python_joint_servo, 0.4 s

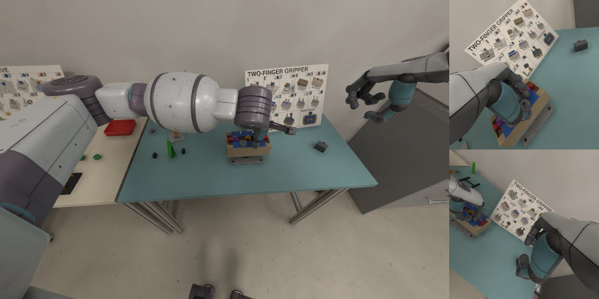R joints 123 77 -84 125 84 -67 25, 614 -298 300, 0 0 -100, 90 43 0, 13, tips 24 34 133, 26 82 135, 9 54 93. L joints 104 33 -87 125 43 -87 82, 617 -38 132, 2 0 -100, -99 17 -2, 25, tips 21 -35 153, 34 -80 154, 9 -80 154. Torso joints 459. Base. Head 11 51. Camera 202 13 562, 62 12 -77, 18 -98 0
right.servo_j([2.154, 1.344, -1.464, 2.183, 1.469, -1.161, 0.443])
right.gripper.move(0.013)
right.move_thumb(0.024, 0.034, 0.133)
right.move_index(0.026, 0.082, 0.135)
right.move_middle(0.009, 0.054, 0.093)
left.servo_j([1.820, 0.584, -1.515, 2.190, 0.753, -1.524, 1.428])
left.gripper.move(0.025)
left.move_thumb(0.021, -0.035, 0.153)
left.move_index(0.034, -0.080, 0.154)
left.move_middle(0.009, -0.080, 0.154)
torso.move(0.459)
base.move(0.000, 0.000, 0.000)
head.move(0.185, 0.885)

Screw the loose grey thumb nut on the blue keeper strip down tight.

right.servo_j([2.155, 1.343, -1.464, 2.184, 1.468, -1.162, 0.445])
right.gripper.move(0.014)
right.move_index(0.025, 0.082, 0.135)
left.servo_j([1.822, 0.633, -1.513, 2.192, 0.789, -1.374, 1.241])
left.gripper.move(0.022)
left.move_thumb(0.021, -0.034, 0.153)
left.move_index(0.033, -0.076, 0.154)
left.move_middle(0.009, -0.079, 0.154)
